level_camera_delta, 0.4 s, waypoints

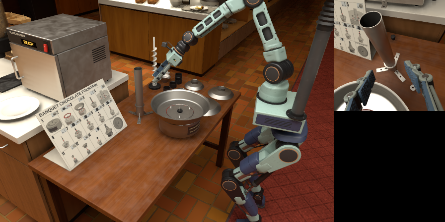R -51 665 1376, -64 77 -4, -5 1 100, 68. Base. Camera 923, 1 54 84, 100 -1 0

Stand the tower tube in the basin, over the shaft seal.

R451500492500494504504 B500500500
